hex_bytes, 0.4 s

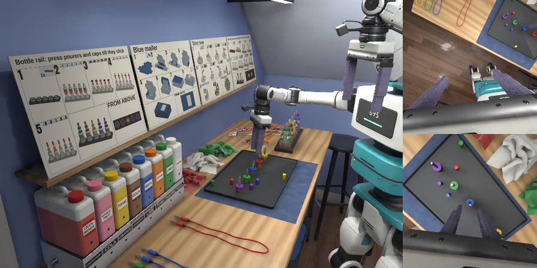R 247 534 1279, -8 100 -2, -21 0 98, 46. L 455 210 855, 0 100 0, -12 0 99, 128. Base. Camera 1548, 0 34 94, 100 0 0

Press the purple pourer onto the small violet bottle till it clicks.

AFA4838FE8167FB5E9A4F800800800800800800000800800800
